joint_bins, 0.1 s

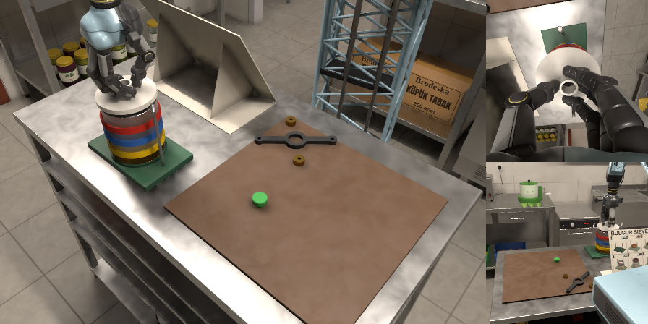R joints 7 51 -18 79 18 52 -10, 817 -248 210, 0 0 -100, 94 -34 0, 29, tips 0 -24 175, 30 1 175, 0 28 178, -30 1 175. Torso joints 667. Base. Camera 1326 393 718, -60 -40 -69, -55 84 -1

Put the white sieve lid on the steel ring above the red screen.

128 128 128 129 128 126 128 24 128 128 128 128 128 128 128 128 128 128 128 128 128 128 128 128
